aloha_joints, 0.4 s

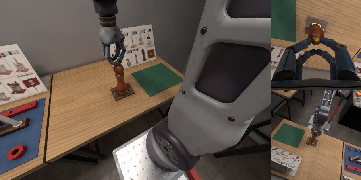R joints -6 3 114 0 64 -98, 713 44 236, 0 0 -100, -24 97 0, 19, tips 18 -16 147, 18 18 146, -18 6 143, -18 -6 143. Torso joints 355. Camera 299 153 483, 57 -31 -76, -48 -88 0
[-0.107, 0.046, 1.983, 0.000, 1.113, -1.704, 0.15, 0.018, -0.016, 0.147, 0.018, 0.018, 0.146, -0.018, 0.006, 0.143, -0.018, -0.006, 0.143, 0.355]

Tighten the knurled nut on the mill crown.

[-0.093, 0.048, 1.983, -0.001, 1.113, -1.396, 0.03, 0.019, -0.001, 0.141, 0.016, -0.002, 0.138, -0.018, -0.001, 0.139, -0.018, 0.001, 0.139, 0.355]
